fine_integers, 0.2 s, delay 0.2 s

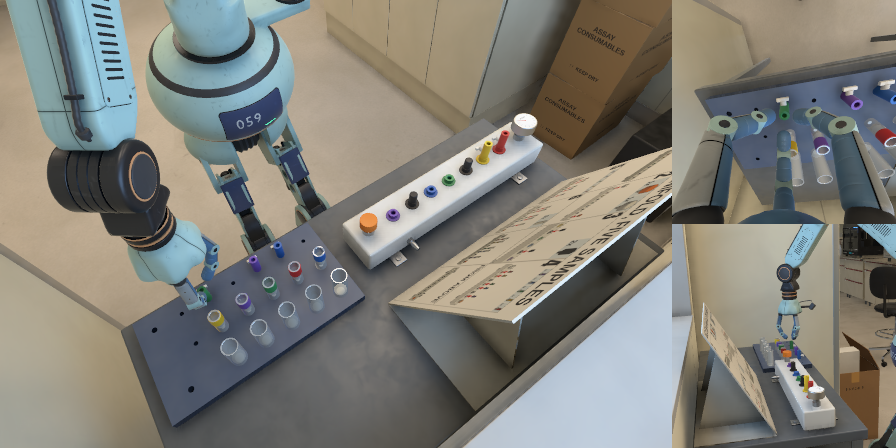R 400 -262 55, 0 0 -100, 64 77 0, 24, tips 0 -20 146, 17 10 146, -18 10 147. Base. Camera 746 -203 592, -48 27 -83, 56 83 -5
39968,-26236,5510,-10663,-29541,61,2383,0,-1984,14627,1697,1022,14613,-1754,981,14678,0,0,0

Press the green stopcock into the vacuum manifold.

39966,-26232,4115,-10665,-29543,66,2390,0,-1993,14627,1685,1023,14617,-1759,993,14673,-3,0,0
